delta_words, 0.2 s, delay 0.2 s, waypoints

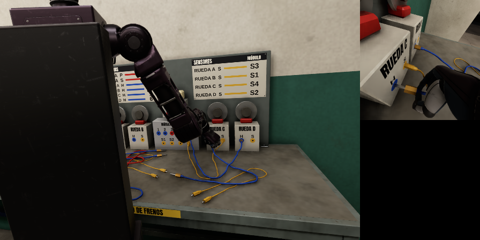R 139 376 988, -4 89 46, 89 24 -38, 2, tips 13 26 91, 16 43 92, 6 38 52, -9 36 47, -18 35 43. Base. Camera 423, -2 22 97, 100 7 0

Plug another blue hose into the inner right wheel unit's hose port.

R right 1 up 1 away 4 close 2t502507497i502492495r500500500l500500500 B500500500
